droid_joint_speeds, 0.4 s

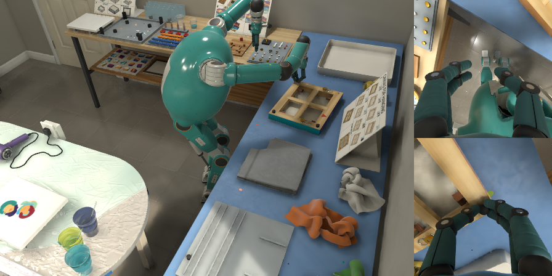R joints 107 19 -68 64 -97 93 129, 533 76 862, -2 0 -100, -47 88 1, 9, tips 0 -14 146, 12 9 145, -12 14 147. L joints 123 71 -57 136 -56 97 7, 293 138 1052, 0 1 -100, -1 -100 -1, 40, tips 0 29 146, 12 -28 147, -12 -28 147. Torso joints 412. Base. Camera 124 -1698 2027, -6 74 -67, 100 2 -7

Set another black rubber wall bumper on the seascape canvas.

[0.00, -0.01, -0.02, 0.01, -0.02, -0.01, 0.01, 1.00, 0.000, 0.000, 0.000, 0.000, 0.000, 0.000, 0.000, 0.000, 0.000, 0.00, 0.00, 0.00, 0.00, 0.00, 0.00, 0.00, 0.68, 0.000, 0.000, 0.000, 0.000, 0.000, 0.000, 0.000, 0.000, 0.000, 0.000, 0.000, 0.000, 0.000]
